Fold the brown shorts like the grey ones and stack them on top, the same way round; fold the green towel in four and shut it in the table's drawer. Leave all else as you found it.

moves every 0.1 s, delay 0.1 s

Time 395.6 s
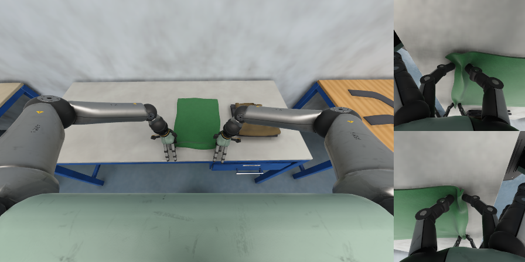C558 R532682338479598501495500400012t500482645i523603629m500511647r477599633e604576306 L466682342521598499505500600016t500519645i523397629m500485647r477397629e399568311 E500558

Rt500505500m500495500 Lt500501500m500507499
Rt500501500m500494500 L499502498t500502500m500507499
R501501497t500499500m500494499 Lm500506500
Rt500499500m500493499 Lm500506500
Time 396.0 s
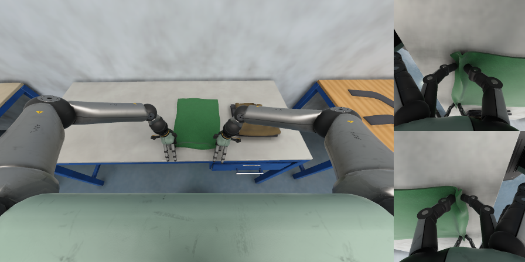C558 R532682338479598501495500400008t500482645i523603629m500508648r477599633e605576306 L466682341521598499505500600010t500518644i523397629m500490647r477397629e399568311 E500558

Rm500492499 Lm500507499
Rt500505499i500499501m500493497 L499502500m500507499
Rt500517493i500495504m500476486r500501499 L499502500m500508499
Rt500528487i500494505m500463473r500498501 Lt500498500m500507497
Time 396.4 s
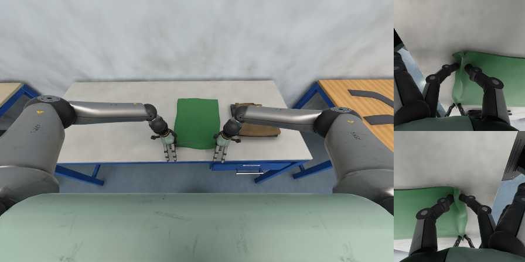C558 R532682338479598501495500400003t500483645i523602630m500504647r477599633e605576306 L466682342521598499505500600008t500519645i523397629m500493648r477397629e399568311 E500558

Rt500531483i500494505m500460467r500495504 Lt500486495i500504503m500524487r500502502
Rt500529484i500494505r500495504 L499501500t500475488i500506505m500537473r500505504
R501502499i500494505m500461468r500496503 L499501499t500470485i500506505m500542467r500508506
Ri500493505m500461469 Li500506505m500538469r500507505
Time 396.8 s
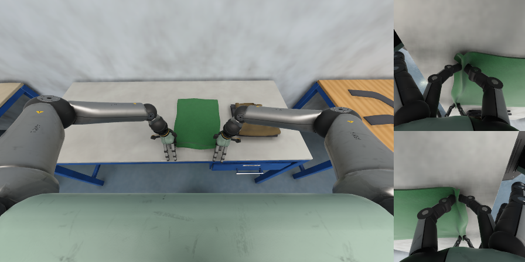C558 R532682338479598501495500400000t500485644i523595636m500503646r477592638e605576306 L466682342521598499505500600001t500517644i523402633m500498645r477402633e399568310 E500558

Ri500493504r500498501 Li500506505m500537470r500506505
Ri500493504r500498501 Lt500473486i500507505r500507504
Ri500493504 Li500507504r500507504
Ri500493504r500497502 Li500506504r500507504
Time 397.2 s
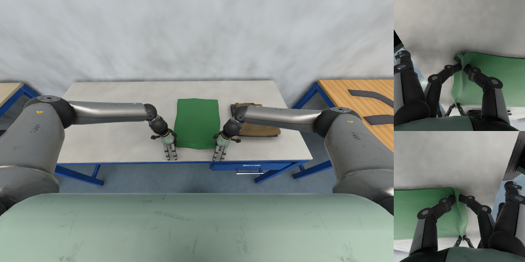C558 R532682338479598501495500400000t500485644i523586641m500503646r477589640e605576306 L466682342521598499505500600001t500517644i523410639m500498645r477411639e399568311 E500558

R501498498501500500500i500493504r500495503 L500497497501500500500i500506504r500507504
R501493497502500500500 L500492496502500500500i500507504r500507504
R502488496502500500500i500496502r500498501 L500487495502500500500t500474487i500504502m500536472r500507504
R501485495503500500500t500524488m500465475r500498501 L500485494503500500500t500479491i500502501m500530480r500507503
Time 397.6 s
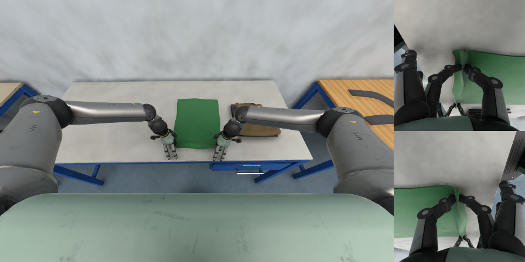C558 R532680337479598503495502400000t500485644i523580644m500503646r477585642e606575305 L466680340521598501505498600001t500517644i523416643m500498645r477418643e398567310 E500558

R501484494504500500500t500518492i500496501m500473483r500497502 L500484493503500500500t500485494i500504502m500522487r500507503
R501483493503500500500t500513495i500497501m500480489r500496502 L500483491503500500500t500488496m500518490r500504502
R502483492503500500500r500498501 L501483490503499500500i500503501
R502483490502499501500r500501499 L501483489502499500500m500519489r500499500
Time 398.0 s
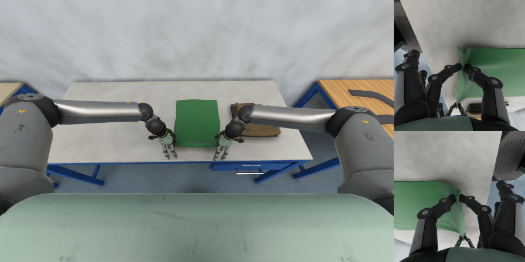C558 R533673334479597508495507400001t500485644i523576646m500503646r477581644e611572303 L466673337521598506504493600002t500517644i523421645m500498646r477424646e392563307 E500558

R502483488502499501500i500501500r500500499 L501483487502500499500t500487495
R502482486502499501500 L501483484502500498500i500502500r500499499
R502482484502499501500r500498501 L502483482
R502482482502499502500r500496501 L502482481502500499500
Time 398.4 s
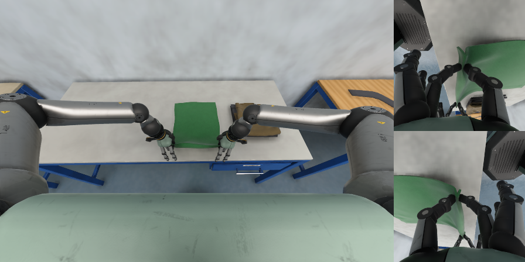C558 R534665329477597511496510401001t500484645i523577646m500503646r477581644e616568299 L467665331523597508504490599001t500517644i523423645m500498646r477423646e387560304 E500558

R502483481 L502482481502500498500
R503482481502500501500r500498501 L502482480502499498500
R502481482502499501500 L501481481e491490495
R502480484501499502500 L502480482501500499500e495489497
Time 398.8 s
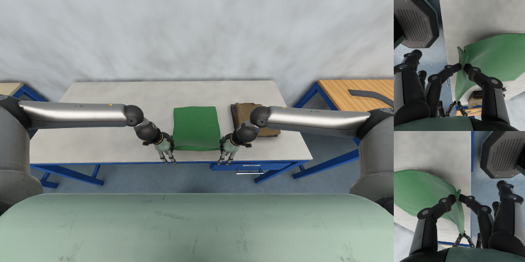C558 R535657321475596513497513401001t500484645i523577646m500503646r477578645e622566295 L468657323525596512503487599001t500517644i523423645m500498646r477423645e383557301 E500558

R502479486 L502479484500500499500
R502479486498499501500 L502479484498500499500
R502478487497499501500 L502479485497500498500
R502478488497499501500e506486498 L501478486497500498500
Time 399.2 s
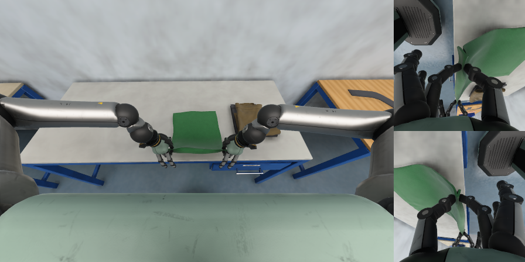C558 R536648315473596511498511401001t500484645i523577646m500503646r477578645e625561293 L468648316527596510502489599001t500517644i523423645m500498646r477423645e380553299 E500558

R502479488497500501500e505486498 L502478487
R502479489498500501500 L502479489498499499500
R501480492498499501500 L501480490497499499500
R501480493497499501500 L500480492497500500500
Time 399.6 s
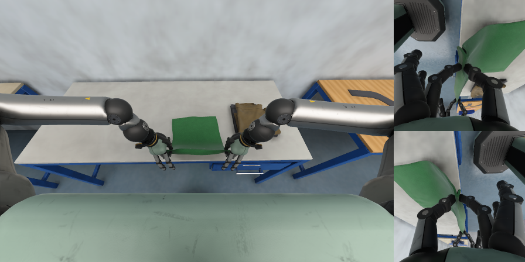C558 R536640311471595508498508400001t500484645i523577646m500503646r477578645e627557292 L469640312529595508501492600001t500517644i523423645m500498646r477423645e379550298 E500558

R500481494497500501500 L501481494497500500500
R500482495497500500500 L501482495497500500500
R500483496497500500500 L500483495497501500500
R500484496497500500500 L500483496497500500500
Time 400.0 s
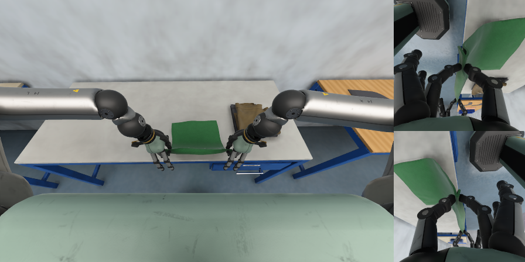C558 R537631309471596503499503400001t500484645i523577646m500503646r477578645e628552291 L469631310529596503501497600001t500517644i523423645m500498646r477423645e378544298 E500558

R500486496497500500500 L500485496497500500500
R500488497 L500487497498500500500e501490500
R500492498499500500500 L500492498
L500497498499500500500
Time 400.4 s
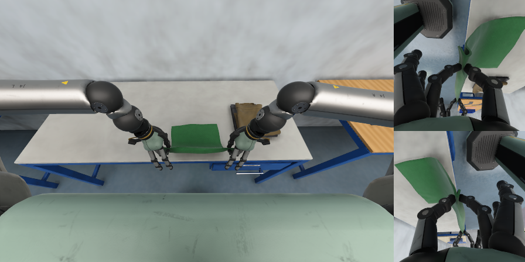C558 R537626308471596500499500400001t500485645i523577646m500503646r477578645e628549291 L469626309529596500501500600001t500517644i523423645m500498646r477423645e378540298 E500558

L500499499
hold
hold
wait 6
R499496499 L500497499
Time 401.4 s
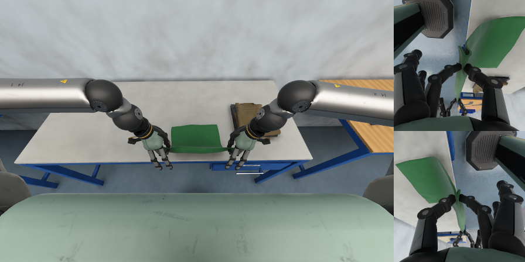C558 R537626308471596500499500400001t500485645i523577646m500503646r477578645e628549291 L469626309529596499501500600001t500517644i523423645m500498646r477423645e378540298 E500558

R498492499 L499494499
R498489498 L498491499501501500500
R497488498 L497490499
R496487498e497487504 L497490499
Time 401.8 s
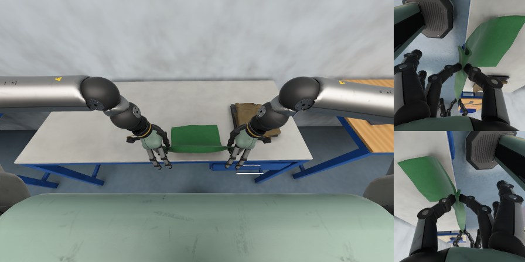C558 R536622308471596500499500400001t500485645i523577646m500503646r477578645e628547292 L469622309529596500502500600001t500517644i523423645m500498646r477423645e377538297 E500558

R496487498e497485504 L497489499
R497487498e498486503 L497489499
R497487499500501500500e498487502 L497490499
R497490498 L498492498
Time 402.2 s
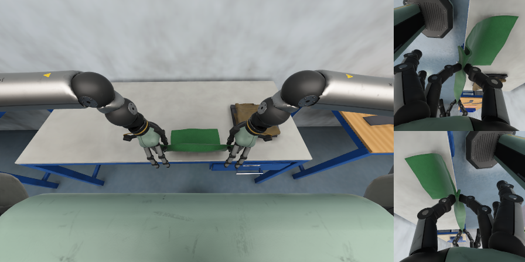C558 R534617308471596501498500400001t500485645i523577646m500503646r477578645e627540293 L467618309529596500502500600001t500517644i523423645m500498646r477423645e376536295 E500558

R498491498 L498492499500501499500
R499494499
L500499499500500500500
hold
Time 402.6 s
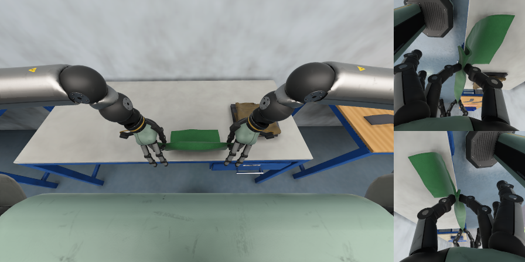C558 R534613308471596501498500400001t500485645i523577646m500503646r477578645e626538294 L467616309530595500503500600001t500517644i523423645m500498646r477423645e375535293 E500558

hold
hold
hold
hold
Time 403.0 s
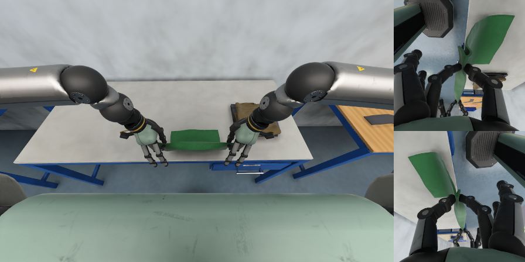C558 R534614308471596500498500400001t500485645i523577646m500503646r477578645e626538294 L467616309529596500503500600001t500517644i523423645m500498646r477423645e375535293 E500558

hold
hold
hold
R499496500 L500495500
R499492500499500500500 L499491500499500500500
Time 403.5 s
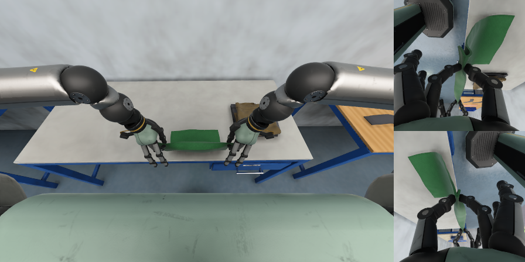C558 R534613308471596500498500400001t500485645i523577646m500503646r477578645e626538294 L467616309529596500503500600001t500517644i523423645m500498646r477423645e375535293 E500558

R499491500 L498490500498499500500
R499492500498500500500 L499491499498499500500
R499493500498499500500 L499492499498500500500
R499494501498499500500e498492502 L499493500498500500500
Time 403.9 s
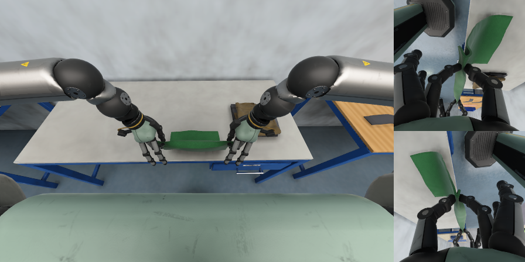C558 R533610308471596498498497400001t500485645i523577646m500503646r477578645e626536294 L467612309530596497502502600001t500517644i523423645m500498646r477423645e375533293 E500558

R499495501e498489501 L499494500498500500500
R499496500498500500500e498491501 L499495499498500500500
R499498499498500500500e498497502 L499496499498499501500
R499499499498500500500e499498502 L499498499498499501500
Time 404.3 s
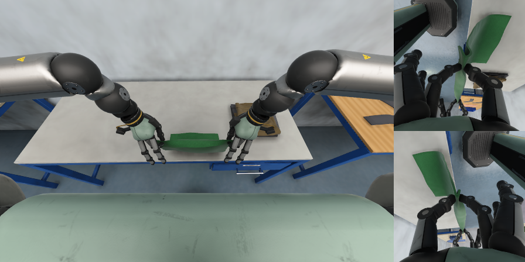C558 R533609309471596495499494400001t500485645i523577646m500503646r477578645e625533295 L466610309529595494501505600001t500517644i523423645m500498646r477423645e375532293 E500558

R499503499 L499502498499500500500
R499507498500499500500 L499506498
R499511497501499500500 L499511497501500500500
R499516497 L499516496
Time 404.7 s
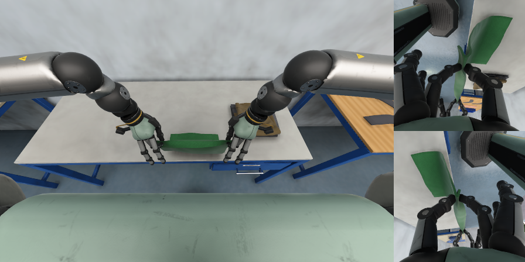C558 R532611309471595494500493400001t500485645i523577646m500503646r477578645e624535295 L466612309529595493501507600001t500517644i523423645m500498646r477423645e375534293 E500558

R499521496501500500500 L499519496
R499523497 L499521496501499500500e499509501
R499522498 L499521496e499508501
R500521498501500500500 L498519497t500486494i500499500m500521487
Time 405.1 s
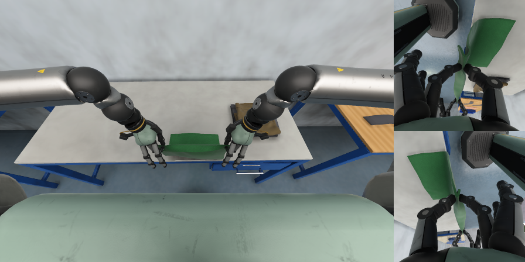C558 R532621308471595494500494400001t500485645i523577646m500503646r477578645e623540297 L465621308529596494500506600001t500517644i523423645m500498646r477423645e375538293 E500558

R499520498 L499519498t500487495m500519489
R499519498500500499500 L499519498
R499518499 L499518499501500501500
R499517500 L499517499
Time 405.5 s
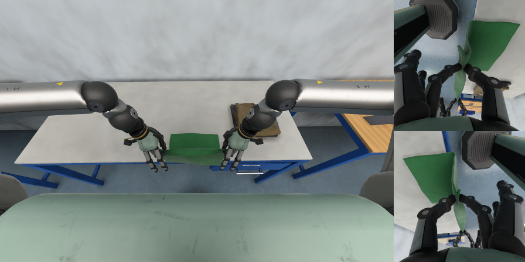C558 R531630308472596495500494400001t500485645i523577646m500503646r477578645e622546299 L464630307529596495500506600001t500517644i523422645m500498646r477423645e375543294 E500558

R499516500501499499500 L499516499500500501500
R499514500500499499500 L499514501
R499511505 L499512505499499501500
R500509510499500499500 L499509509
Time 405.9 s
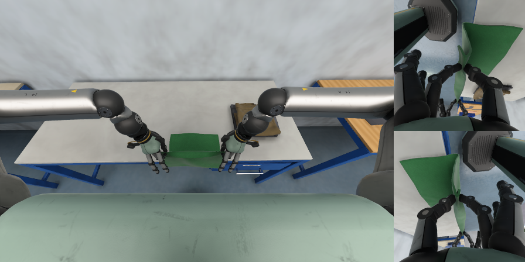C558 R531636308473596495501494400001t500485645i523577646m500503646r477578645e621549300 L464636308527596495500506600001t500517644i523422645m500498646r477423645e376546295 E500558

R500508515499500498500 L500508514499500501500
R500508517 L501508518
R500508518499500499500 L501507520499500502500
R501507519499500499500e490499508 L500507519e511498513
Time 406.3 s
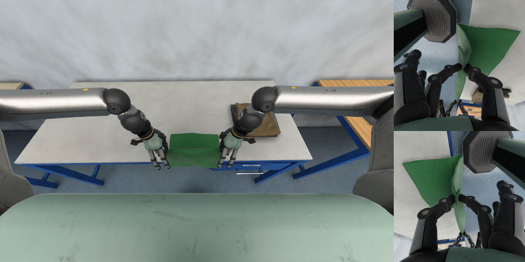C558 R531641316474596493501493400001t500485645i523577646m500503646r477578645e617551303 L464641315526596493500508600001t500517644i523422645m500498646r477423645e380548300 E500558

R501507517499500499500 L500507517500500501500
R500507515 L500507515499500501500
R499507513499500499500 L500507513
R500508513 L500508513499500501500
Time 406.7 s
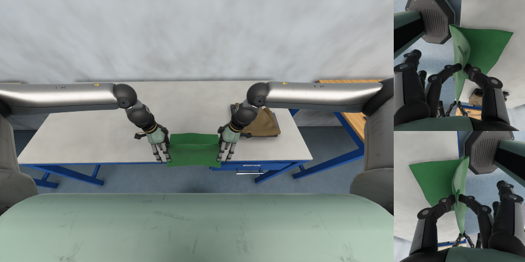C558 R531645323476597491501491400001t500485645i523577646m500503646r477578645e613551306 L464645323524597491500509600001t500517644i523422645m500498646r477423645e384548303 E500558

R500508512499500499500 L500508512499500501500
R500507511499500499500 L501507511499500501500
R500507510499500499500 L500507510
R501507509 L500507509499500501500
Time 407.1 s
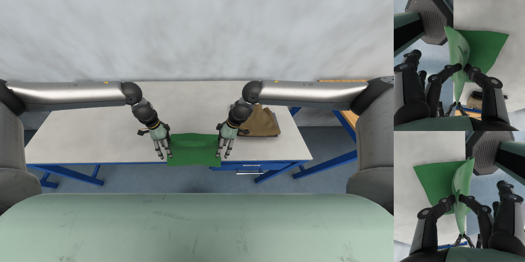C558 R531648329477597489501489401001t500485645i523577646m500503646r477578645e610553308 L464648328523597489500511599001t500517644i523422645m500498646r477423645e387550306 E500558

R500506509499500499500 L500506509
R500506508 L501505509
R500506508 L500506508499500501500
R500505507500500499500 L500506507
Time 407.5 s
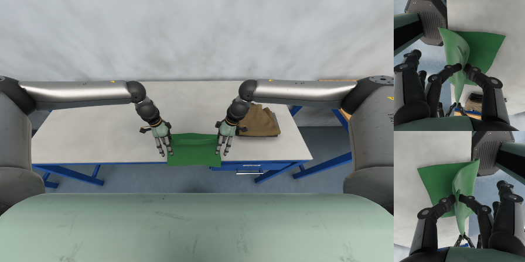C558 R531652333478597487501487401001t500485645i523577646m500503646r477578645e607554310 L464651333522597488500512599001t500517644i523422645m500498646r477423645e391551308 E500558

R501505506499500499500 L501505506
R501504505 L500504505
R500502503 L500502502500500500500
hold
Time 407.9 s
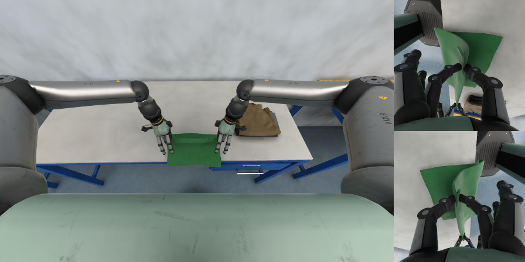C558 R531654336479597486501486401001t500485645i523577646m500503646r477578645e605555311 L464654336521597487500513599001t500517644i523422645m500498646r477423645e392552309 E500558

hold
hold
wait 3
R501499499
hold
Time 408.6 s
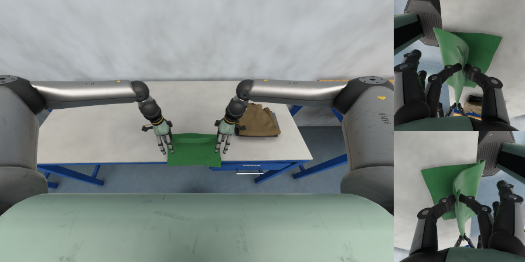C558 R531654336479597487501486401001t500485645i523577646m500503646r477578645e605555311 L464654336521597487500513599001t500517644i523422645m500498646r477423645e393552309 E500558

hold
R500499499
R500500500 L500500500
R500502502499500499500 L500502502499500501500
R500506503 L500505504498501501500
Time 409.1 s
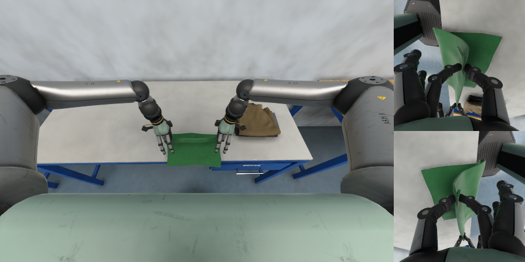C558 R531654337480597486501486401001t500485645i523577646m500503646r477578645e604555312 L464654336520597486500514599001t500517644i523422645m500498646r477423645e393552310 E500558

R501509505498501499500 L501509507498501501500
R501511506498501499500 L501511508498501501500
R500513506498501499500 L501512508498501501500
R501514506497501499500 L501513508497501501500
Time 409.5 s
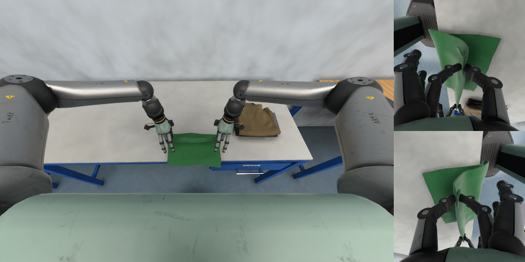C558 R531659339481597484499483401001t500485644i523577646m500503646r477578645e601557313 L465658340519597483501517599001t500517644i523422645m500498646r477423645e397554312 E500558

R500514506497501498500 L501514508497501502500
R500515505497501498500 L501515508498501502500
R500516504497501499500 L501516508498501502500
R501516505497501499500 L501517506497501501500
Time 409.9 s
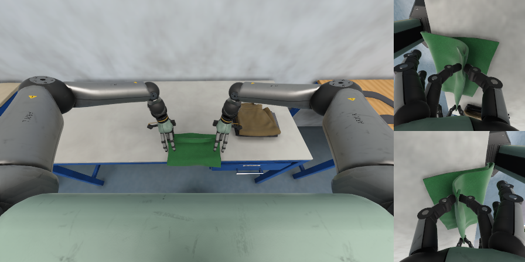C558 R531667342482596478497478403001t500485644i523577646m500503647r477578645e594561316 L465666344516596478502522598001t500517644i523422645m500498646r477423645e406558316 E500558

R501516504497500499500 L501517506497501501500
R500516503497500499500 L501516505497501501500
R500514503498500499500 L500514504497501502500
R501512502498500499500 L500513503498501502500
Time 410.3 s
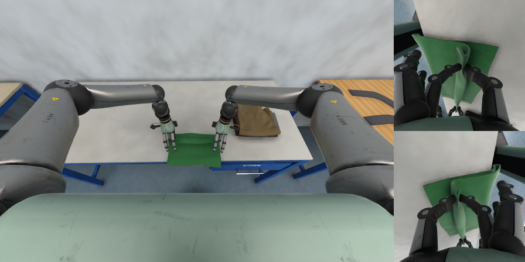C558 R531673344484595474497473404001t500485644i523577646m500503647r477578645e589564317 L465673346514595473503527596001t500517644i523422645m500498646r477423645e413562318 E500558

R501511501498500499500 L501511501498501501500
R500509500499500499500 L500509500
L500505500
R500501499
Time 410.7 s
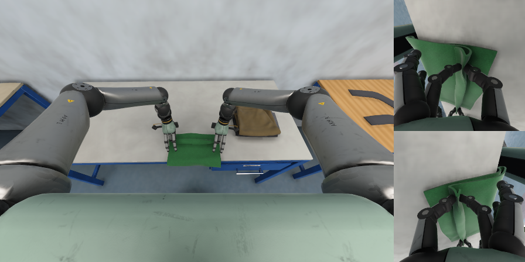C558 R531678345485595472497471404001t500485644i523577646m500504647r477578645e583568318 L465678347513595471504529596001t500517644i523422645m500498646r477423645e419565319 E500558

hold
hold
Ri500501499m500480489 L500499499m500519489r500499500
R500499500502500500500t500504497i500507496m500492494r500506497 L500499500502500500500t500496498i500494497m500507495r500493497
R500499500503500500500t500488500i500517490m500516500r500514492 L500499500503500500500t500511500i500483491m500483500r500483491
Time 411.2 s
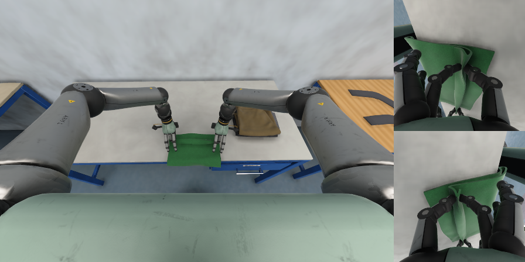C558 R532678345485595473497472404001t500485644i523579645m500504647r477579645e584568318 L465678347513595472504528596002t500517644i523421644m500497646r477421645e419565319 E500558

R500499501503501500500t500477501i500519489m500532500r500519489 L500499501503500500500t500521501i500482489m500467501r500486492
R501500502503501499500t500475501i500514491m500534500r500517489 L500500502503500500500t500524501i500485490m500464501r500485490
R501500502503500500500t500482500i500511491m500524500r500512491 L500500503503500500500t500517500m500476500r500489492
R500500503503500500500t500491500i500505495m500510500 L500500503503499500500t500508500i500495496m500490499r500490492
